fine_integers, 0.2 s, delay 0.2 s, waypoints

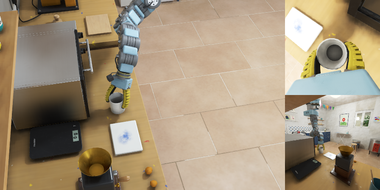R 675 -310 43, 40 -34 -85, -65 -76 0, 68. Base. Camera 1800 -407 1245, -69 14 -71, 20 98 -1
67477,-30976,4349,26747,-9889,7627,6798,0,0,0

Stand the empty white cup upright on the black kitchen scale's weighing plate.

67287,-30089,8853,26734,-9893,7624,5806,0,0,0
